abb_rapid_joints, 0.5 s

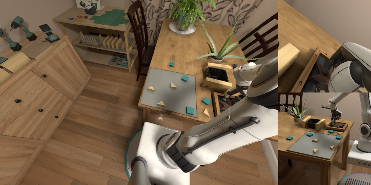R joints 31 12 115 -60 50 79, 479 -365 63, 1 3 -100, -1 -100 -3, 20, tips 22 38 177, 22 94 178, 9 64 89, -15 61 79, -31 59 72. Torso joints 377. Base. Camera 7 174 669, 50 14 -85, 27 -96 0
MoveAbsJ [31.2,12.1,115.2,-59.6,49.9,78.6], vmax, fine, tool0;
g_MoveTo 19.9;
Set_thumb [21.7,37.9,176.5];
Set_index [21.8,94.3,178.2];
Set_middle [9.1,64.0,89.1];
Set_ring [-14.7,60.7,79.4];
Set_little [-31.1,59.3,72.2];
Set_torso [376.9];
Set_base [0.0,0.0,0.0];

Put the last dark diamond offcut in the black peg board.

MoveAbsJ [29.4,12.8,113.8,-61.7,52.1,80.0], vmax, fine, tool0;
g_MoveTo 22.5;
Set_thumb [21.8,36.5,176.6];
Set_index [21.8,96.7,178.2];
Set_middle [9.0,63.4,89.4];
Set_ring [-14.3,60.5,79.2];
Set_little [-30.2,58.7,72.8];
